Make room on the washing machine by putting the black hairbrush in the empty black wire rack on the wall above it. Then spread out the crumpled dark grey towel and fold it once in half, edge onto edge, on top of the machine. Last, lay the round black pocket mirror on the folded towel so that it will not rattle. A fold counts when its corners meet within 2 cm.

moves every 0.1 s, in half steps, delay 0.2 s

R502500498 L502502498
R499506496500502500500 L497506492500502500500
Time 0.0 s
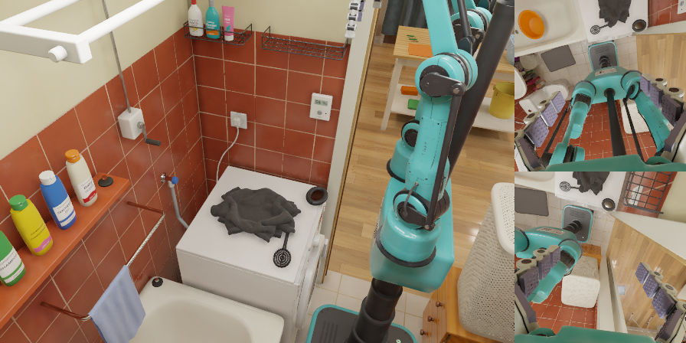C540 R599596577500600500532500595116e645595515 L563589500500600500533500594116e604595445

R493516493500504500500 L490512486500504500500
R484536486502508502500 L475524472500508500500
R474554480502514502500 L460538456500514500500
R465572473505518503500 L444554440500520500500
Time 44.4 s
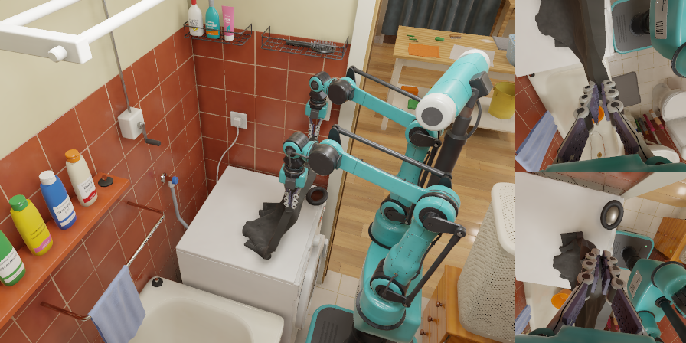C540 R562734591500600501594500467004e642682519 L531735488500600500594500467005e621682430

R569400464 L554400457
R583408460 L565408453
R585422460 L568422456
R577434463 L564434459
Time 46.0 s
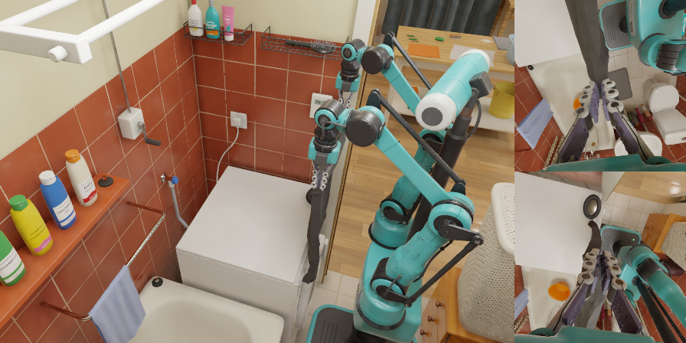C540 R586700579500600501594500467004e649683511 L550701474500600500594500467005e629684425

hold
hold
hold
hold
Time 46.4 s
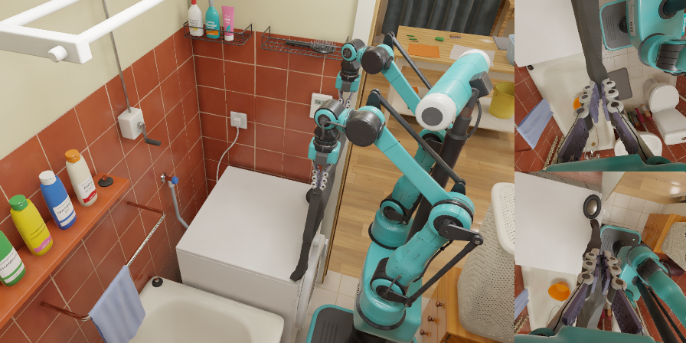C540 R586700579500600501594500467004e649683511 L550701474500600500594500467005e629684425

hold
hold
hold
hold
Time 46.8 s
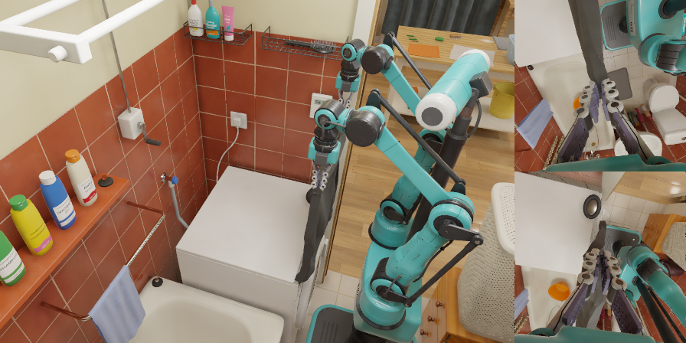C540 R586700579500600501594500467004e649683511 L550701474500600500594500467005e629684425

hold
hold
hold
hold
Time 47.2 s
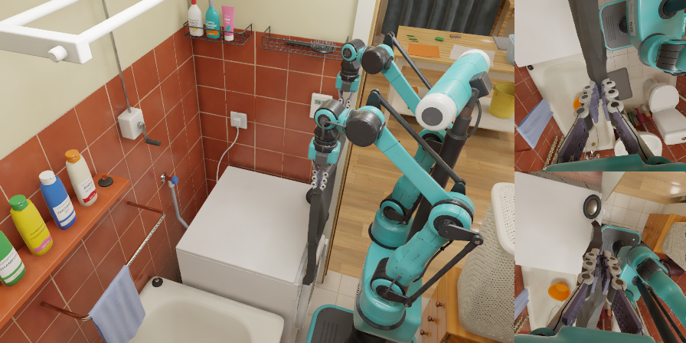C540 R586700579500600501594500467004e649683511 L550701474500600500594500467005e629684425

hold
hold
hold
hold
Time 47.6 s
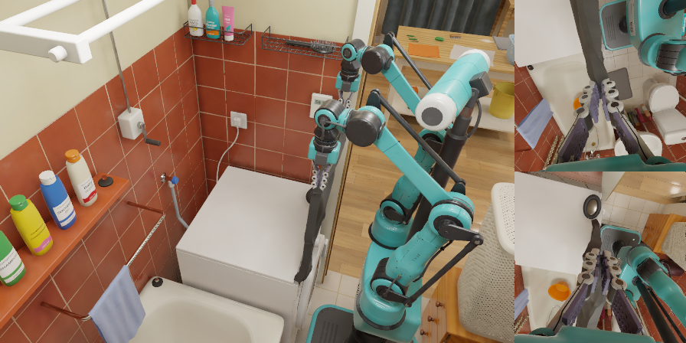C540 R586700579500600501594500467004e649683511 L550701474500600500594500467005e629684425

hold
hold
hold
hold
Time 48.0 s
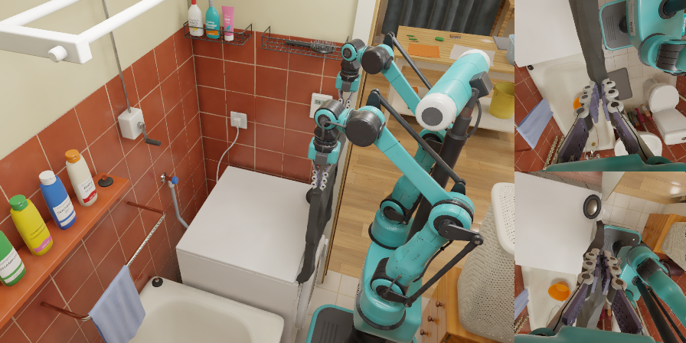C540 R586700579500600501594500467004e649683511 L550701474500600500594500467005e629684425

hold
hold
hold
hold
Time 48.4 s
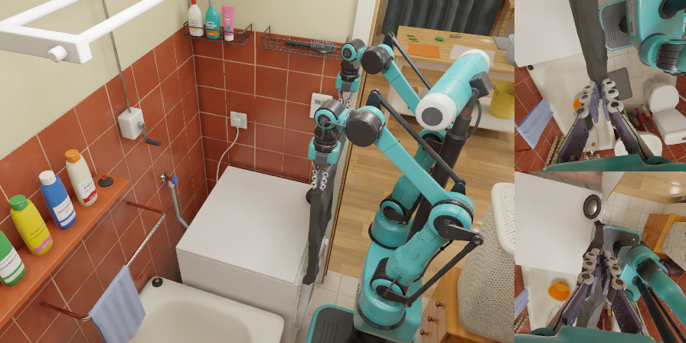C540 R586700579500600501594500467004e649683511 L550701474500600500594500467005e629684425

hold
hold
hold
hold
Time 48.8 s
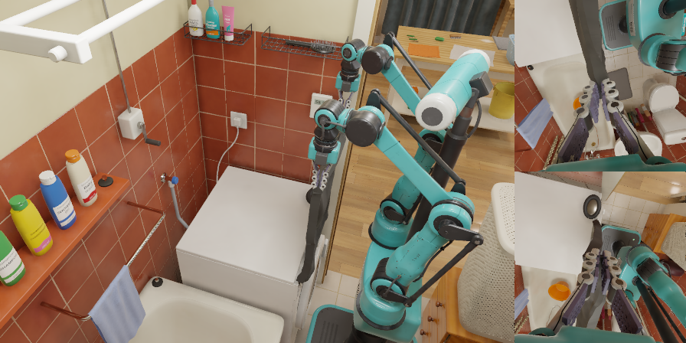C540 R586700579500600501594500467004e649683511 L550701474500600500594500467005e629684425

R502514500502500502500 L500512498
R502530500505500503500 L500528498
R498556502511500504500 L496554499
R493574505515498504500 L488574502
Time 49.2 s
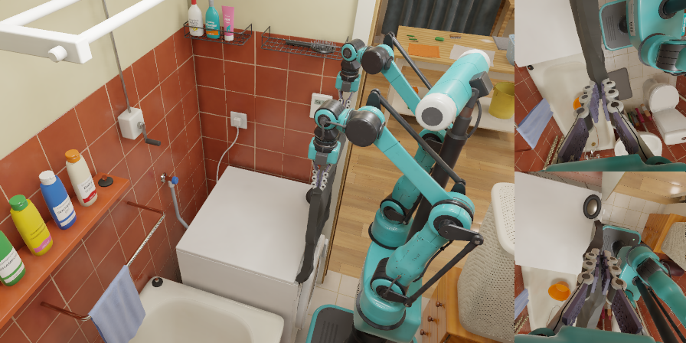C540 R586701579500600501594500467004e651683510 L549702474500600500594500467005e629684425

R476588512517498505500 L469586509
R455592520517500505500 L448590517
R428582528515500506500 L421582525
R404570534515500506500 L402572532
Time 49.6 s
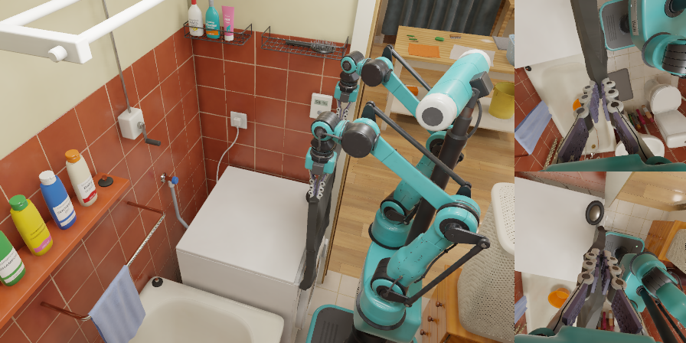C540 R584712580498600508594504467004e656684505 L548712474500600500594500467005e632685424

R389560539513500506500 L387560539
R381556540511500504500 L382558544
R383558541507500505500 L382558544
R384562543505500503500 L386562545
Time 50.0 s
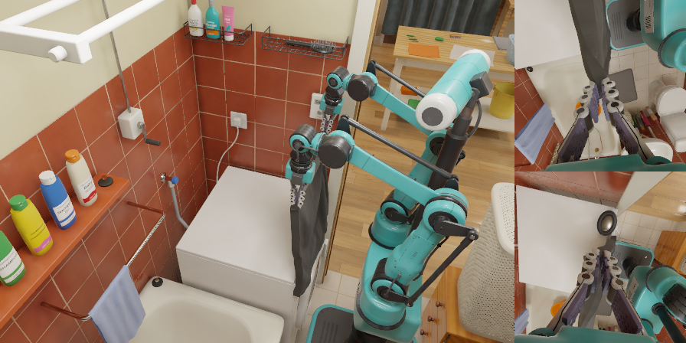C540 R570725585496598517594509468004e654683509 L532725479500600500594500467005e623683429

R388568545 L388568545
R392570546498500502500 L392572546
R394574546496498501500 L392576546
R394576546 L394576546
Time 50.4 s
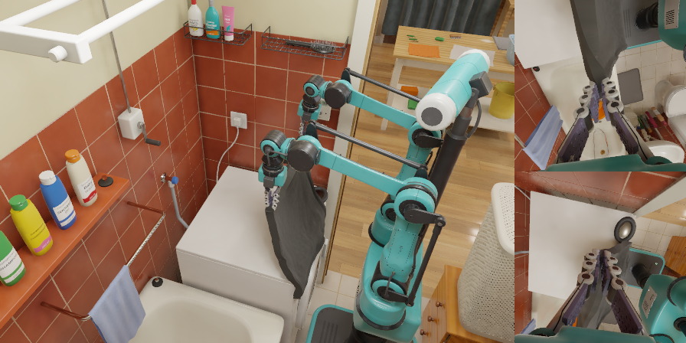C540 R547737594495598520594511468004e637682523 L510737488500600500594500467005e602682441

R394576546496500501500 L396576545
R394576548496500501500 L396576545
R396576547494500501500 L396576547
R396578547 L396576547
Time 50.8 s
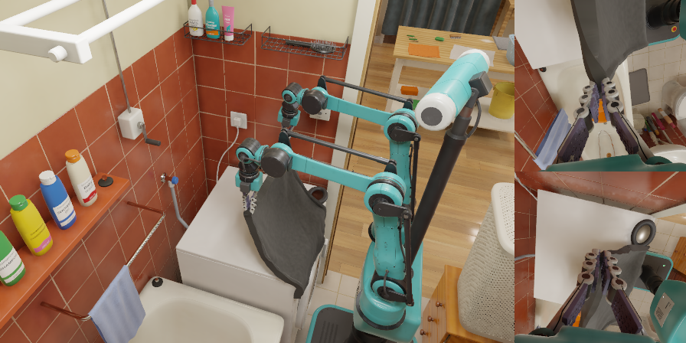C540 R531749601496598518594510468004e624684531 L493749495500600500594500467005e589686447

R398580545496500503500 L398580547
R400582545 L400584545503500504500
R404588544499500506500 L404590542503500508500
R408592544500498510500 L408592542506500511500
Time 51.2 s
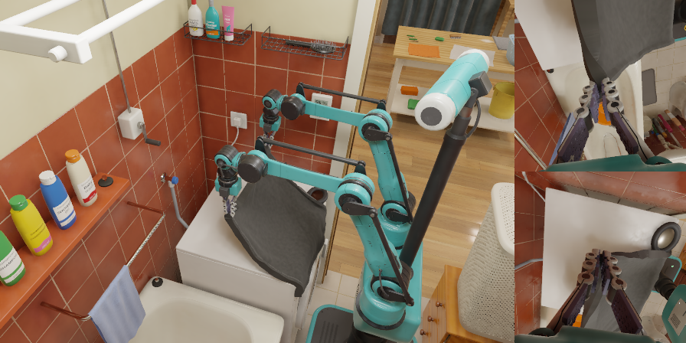C540 R512762609496599514594509468004e605692542 L475762503500600500594500467005e571694456

R409598541500498514500 L411596541506500513500
R413600541500498514500 L413598541506500513500
R413600541502500514500 L413602541506500513500
R413602541502500514500 L413602541506500513500
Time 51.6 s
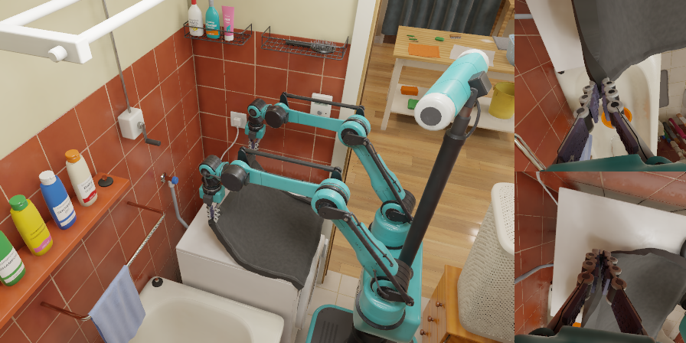C540 R496778617492599513594512468004e591704551 L458778511496600502594504467005e557706462

R413600541503500516500 L413602541507500515500
R415600540503498516500 L415600538509500515500
R417596540503498518500 L417596538509500515500
R419592538505498517500 L421590537509500517500
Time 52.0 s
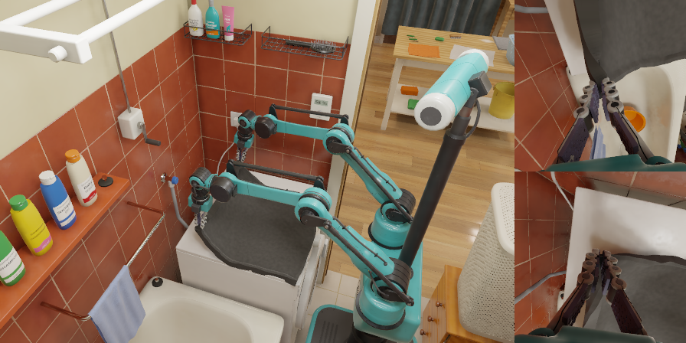C540 R480795624485598514593519468004e580719558 L443796518489599505594512467005e546721468

R425582535508500521500 L427582534509500521500
R430572532512500522500 L433572533512500524500
R436562529514500526500 L436564531512500526500
R440556528516500526500 L440556528513500528500
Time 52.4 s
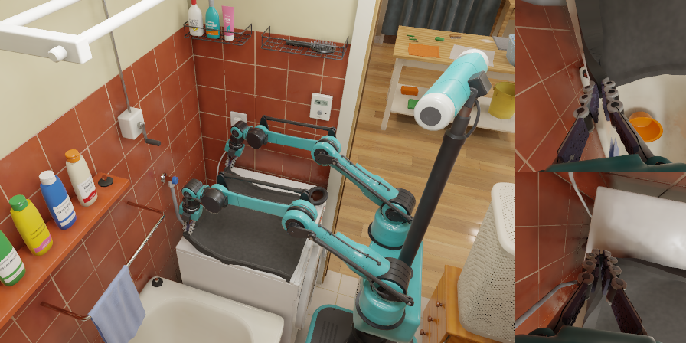C540 R466812630476596516591528470004e572737564 L429812524480598510592522468005e537738472

R445548525514500526500 L445550525512500526500
R453542522514500522500 L453542522512500524500
R466530516511500518500 L466530518509500519500
R475520510508500513500 L476520512506500513500
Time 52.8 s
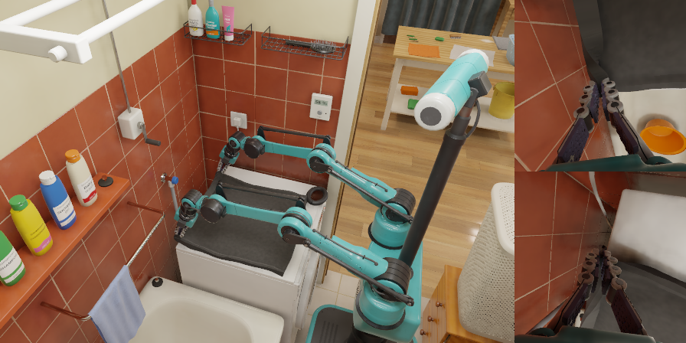C540 R455822636463590523586543472004e569747565 L418822530466593516588538470005e535747473

R488510504
R496504501 L496504501503500504500
hold
hold
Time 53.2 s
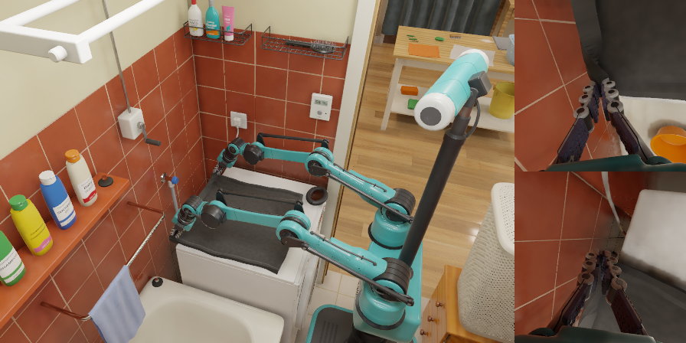C540 R450827638456585528582551475004e568752565 L413827532458589520584546472005e534751473

R502500500500500502500
hold
hold
hold
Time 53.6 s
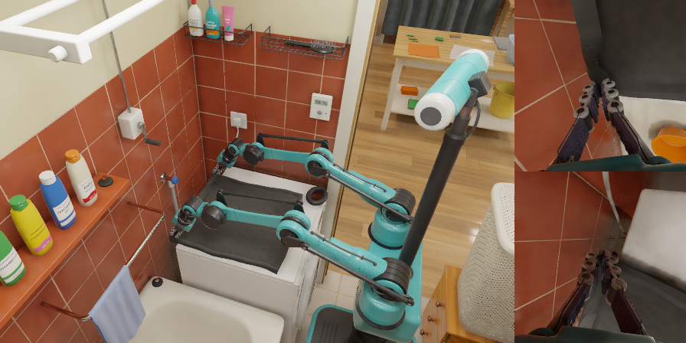C540 R450827638455585528582552475004e568752565 L413827532458588521584547472005e534751473

hold
R505488495500500498500 L509490494500500498500
R513476492497500496500 L517478491497500494500
R524454484494500491500 L532456483494500489500
R535436478492500487500 L544436474491500483500
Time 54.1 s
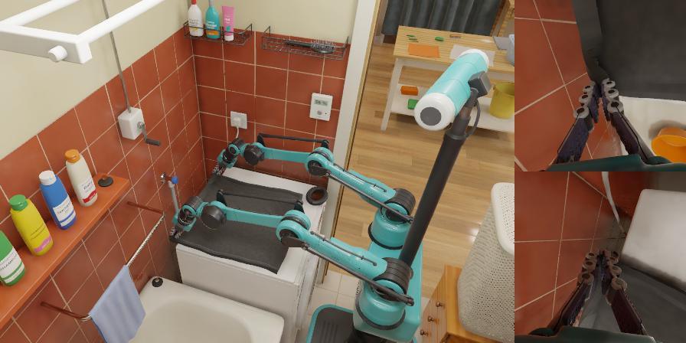C540 R450827638455585528582551475004e568751565 L413827532458588521584546472005e534750473

R546418472489500484500 L560418468488500478500
R555404467489500480500 L572406460487500472500
R567402465486500476500 L582404458485500472500
R577408463483500472500 L590408457485500472500
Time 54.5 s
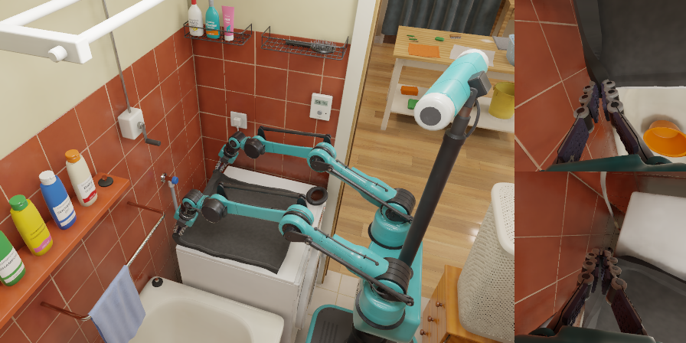C540 R456815634462590523586543472004e571740563 L421815528467593516588536470005e537738472

R591418463481500471500 L598418457488500474500
R601428461481500469500 L607426458488500474500
R611434459481500469500 L613432457488500474500
R613440459481500469500 L617438459488500476500
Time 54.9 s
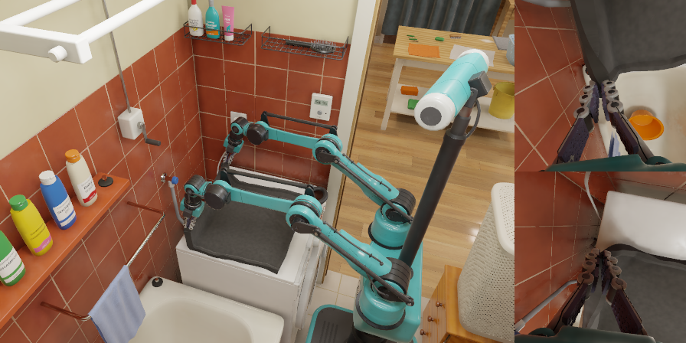C540 R467802629474595516591529469004e574731562 L434802522481598509592521468005e542728470

R615450461481500471500 L617448459491500479500
R615460461484500474500 L615458459491500483500
R613472461489500482500 L613472459494500487500
R609482462 L609484460
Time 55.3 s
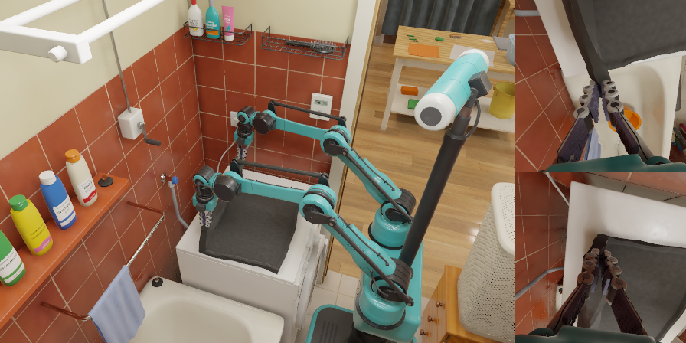C540 R488790622493600504594508467004e583717559 L455790514495600502594506467005e555709464

R600492465 L599494463
R586498470497500496500 L586498468
R565502477 L565500477
R546502482 L544500485
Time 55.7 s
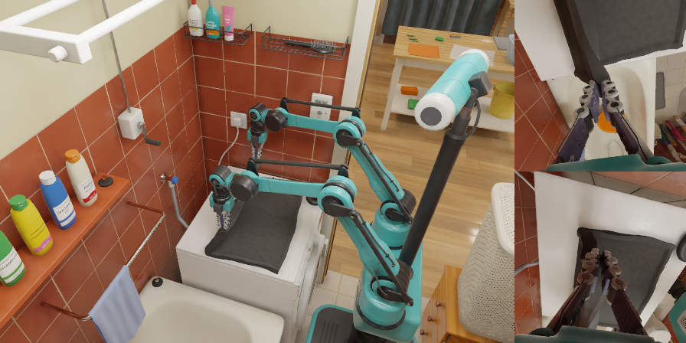C540 R506787616498600501594502467004e594703554 L473787508499600500594501467005e567698459

L525502490
R513500494 L511500494
hold
L502500500500500498500
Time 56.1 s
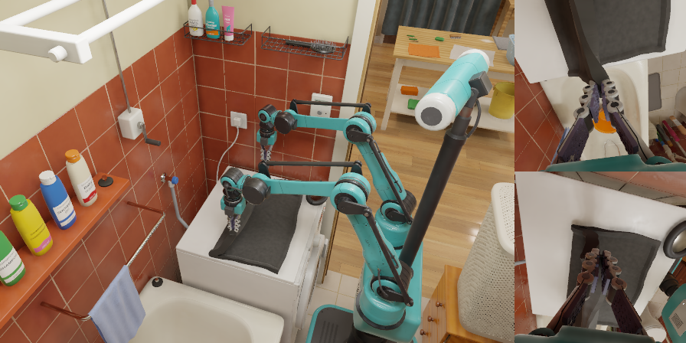C540 R513787613499600500595501467004e598700552 L480787505499600500594501467005e571695457

R502500500
hold
hold
hold
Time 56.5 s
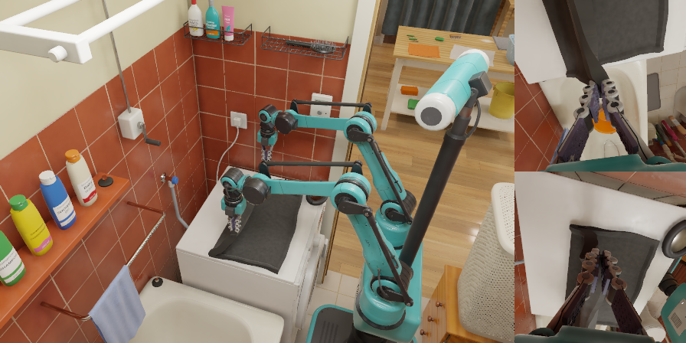C540 R513787613499600500595500467004e598700552 L481787505500600500594500467005e571695457

hold
hold
hold
hold
hold
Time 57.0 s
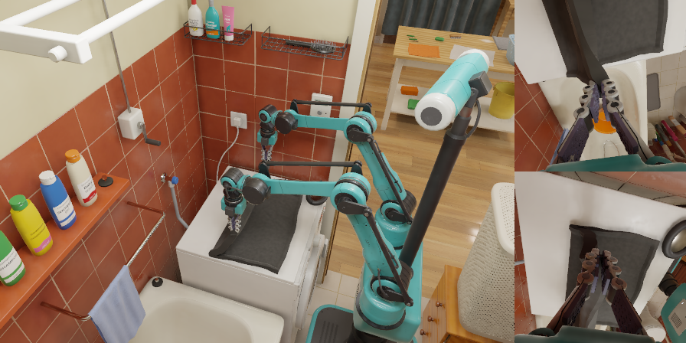C540 R513787613499600500595501467004e598700552 L481787505500600500594500467005e571695457

R504500497500500498500 L510500496
R508502499 L517502493
R514502498 L533504491
R520504499 L547504488
R524504498 L557504487
R524504498 L556504485
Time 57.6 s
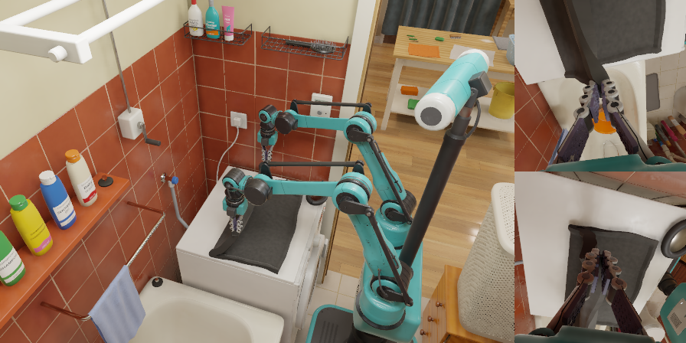C540 R514787613500600500595500467004e598700552 L483787505500600500594500467005e572694457

R520502497 L546504486
R514502498 L535502490
hold
L510500496
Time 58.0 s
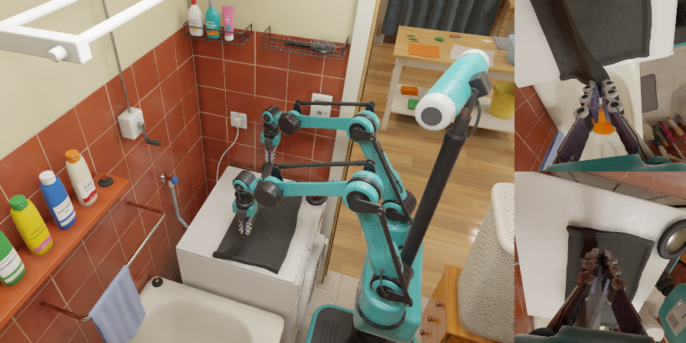C540 R518788613500600500595500467004e600698551 L492788503500600500594500467005e579690454

hold
R502500498
hold
hold
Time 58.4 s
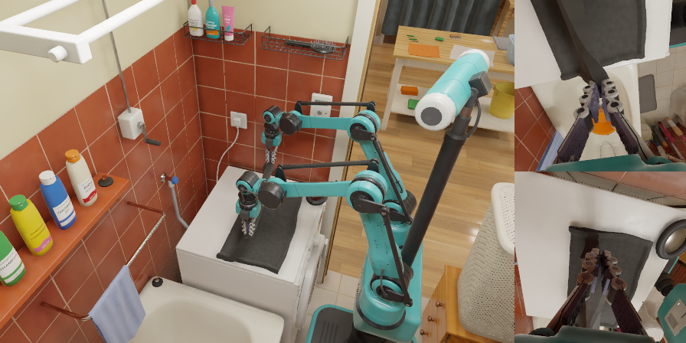C540 R519788613500600500595500467004e600698551 L494788502500600500594500467005e581689453

hold
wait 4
R510508496 L510510496
R519520493 L519520493
R535538488 L534538486
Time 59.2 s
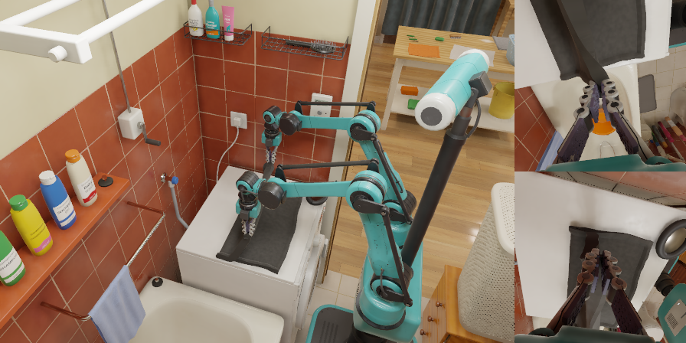C540 R519788613500600500595500467004e601698551 L494788502500600500594500467005e581689453

R548552482 L548552482
R559562478 L555564479
R565566475 L558568480
R569568475 L554568481
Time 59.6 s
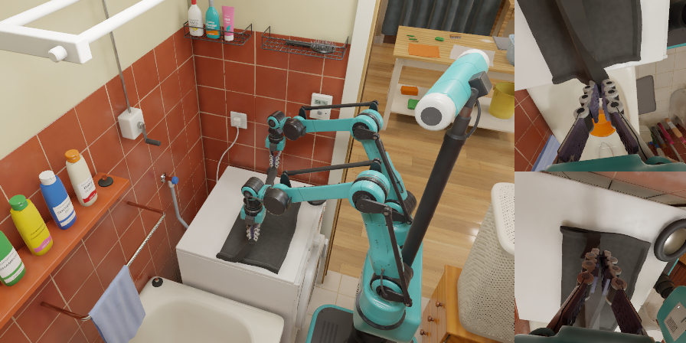C540 R526796610500600500595500467004e603696549 L501796500500600500594500467005e583688452

R569568475 L550568482
R571568474 L546568482
R571568474 L544568483
R569564476 L542564485
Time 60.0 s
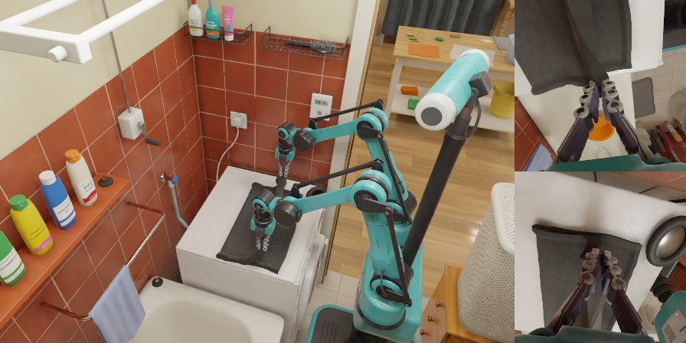C540 R536807607499600500595500467004e606694549 L509807497500600500594500467005e583688453

R563560477 L538562486
R552554481 L531556489
R542548483 L521548491
R531538489 L513536494
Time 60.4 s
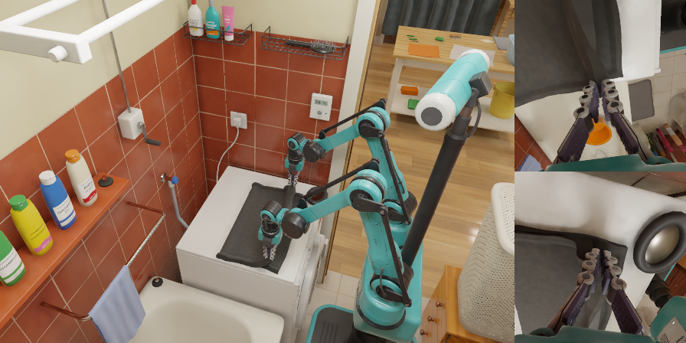C540 R548819603499600500595500467004e608694550 L516819494500600500594500467005e580690455

R521526492 L510526496
R512514496
hold
hold
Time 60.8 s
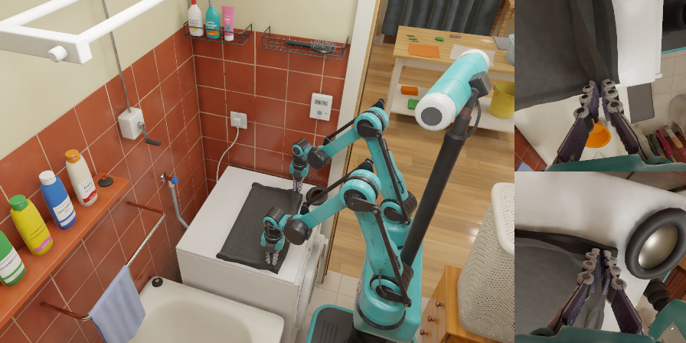C540 R552824601500600500595500467004e607695551 L518824494500600500594500467005e577692457

hold
R502504500 L502506498
R500510502 L503512495
R501514504 L505516495
R501516504500500500531 L505516495500500500530
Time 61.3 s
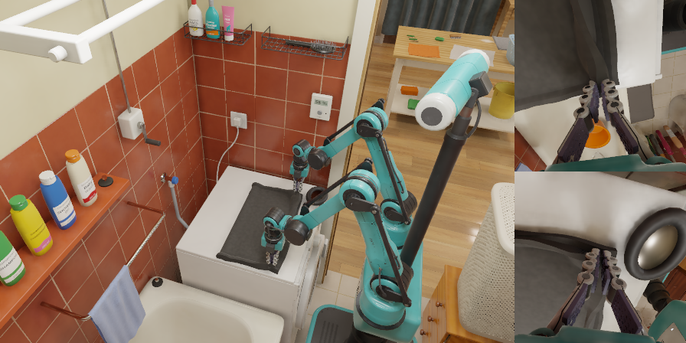C540 R552825602500600500595500467004e606695552 L518825494500600500594500467005e576692458

hold
hold
hold
hold
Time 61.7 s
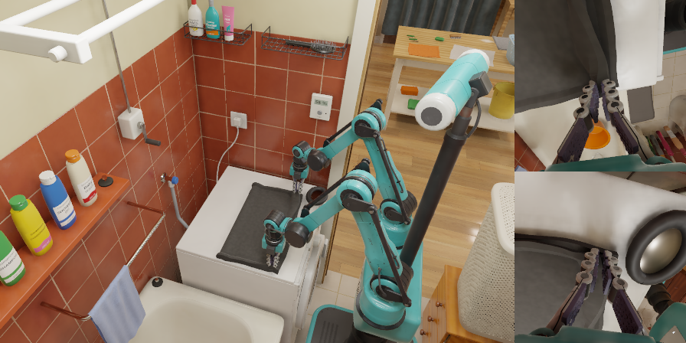C540 R552827602500600500595500467012e605696553 L519827493500600500594500467010e575693458

hold
hold
R502492498 L502492498
R502480498 L502480498
R502458498 L502460498
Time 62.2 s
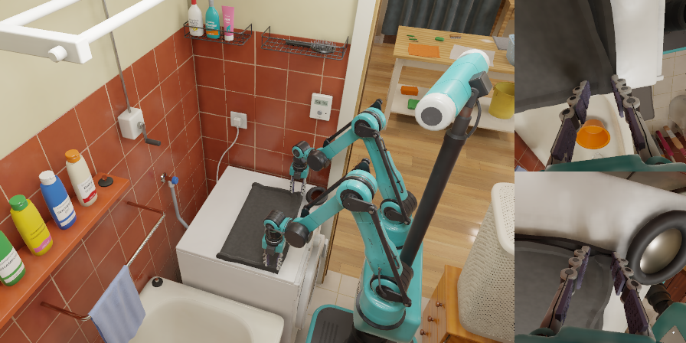C540 R552827602500600500595500467035e605697553 L519827493500600500594500467035e575693458

R502442498 L502442500
R502430498 L502432500
R502430500 L502430500
R502444500 L502444498
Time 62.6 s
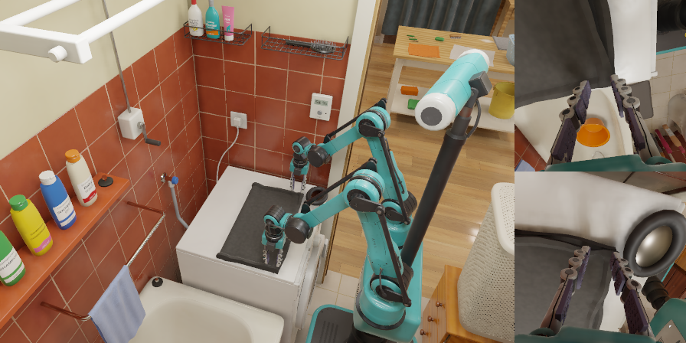C540 R552820602500600499595500467035e608694550 L518820493500600500594500467035e579690456

R502460500 L502458498
R500478498
L502490500
hold
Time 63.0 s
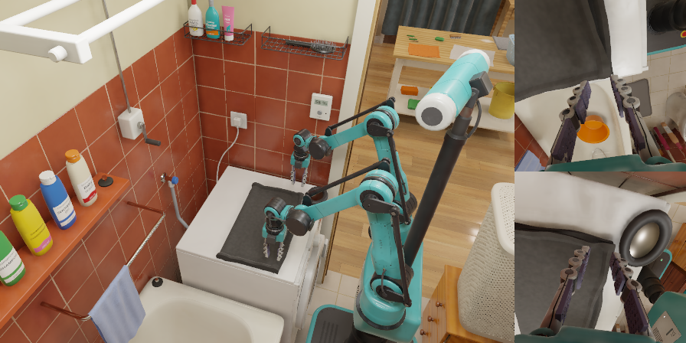C540 R552811602500600499595500467035e614690545 L519810493500600500594500467035e587687451

R502500500
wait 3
R508504499500502500506 L504498489
R514506498500504500521 L508492476
R528512495502506500500 L517484455
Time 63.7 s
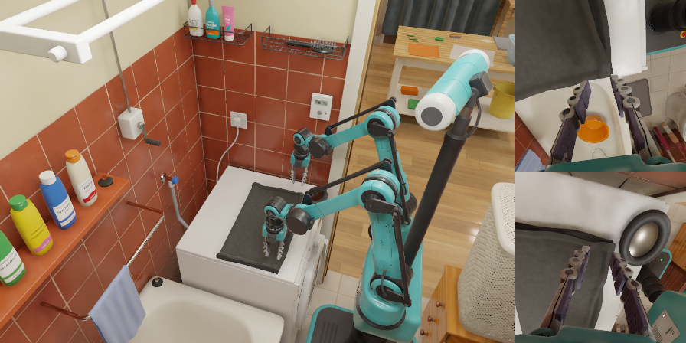C540 R552810602500600500595500467035e614690545 L519810493500600500594500467035e588686450

R540514495502510500538 L524476433
R552520496500512500500 L532468414
R560524494500514500530 L536464401
R564526494500516500500 L541462392
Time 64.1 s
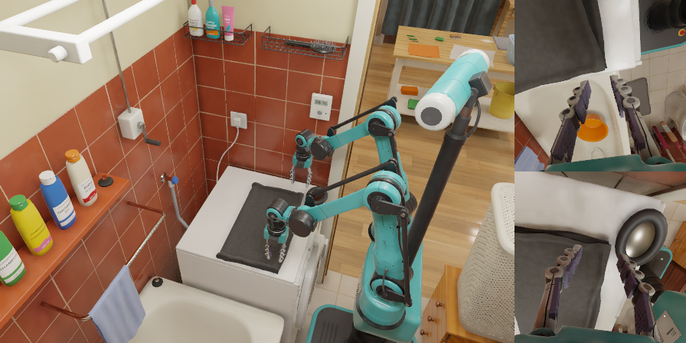C540 R555811602500600500593500464068e615689544 L521807487500600500594500467035e592685447

R564526494500516500524 L541462390
R562528494500514500500 L540464388
R558532495500512500508 L539468390
R548532496500508500500 L538476398
